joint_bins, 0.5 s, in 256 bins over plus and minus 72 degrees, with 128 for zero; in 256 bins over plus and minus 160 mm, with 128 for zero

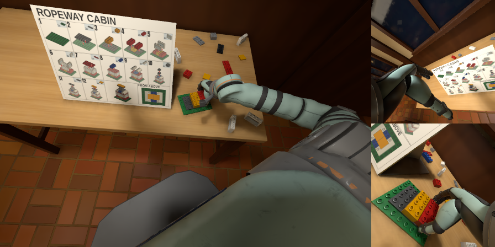R joints 7 62 -20 125 43 -80 84, 422 -335 734, 1 0 -100, 98 -22 1, 57, tips 12 4 104, 18 74 105, 4 74 105. L joints 149 49 -94 100 130 -94 109, 466 4 1179, 0 0 -100, -100 0 0, 81, tips 13 10 103, 18 -89 104, 3 -90 105. Torso joints 185. Base. Head -30 55. Camera 151 -36 1281, 32 -29 -90, -49 -87 10

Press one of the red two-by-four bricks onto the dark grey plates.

128 127 127 127 127 129 128 135 128 128 128 128 128 128 128 128 128 128 128 128 128 128 128 128 255 128 128 128 128 128 128 128 128 128 128 128 128 128 128 128
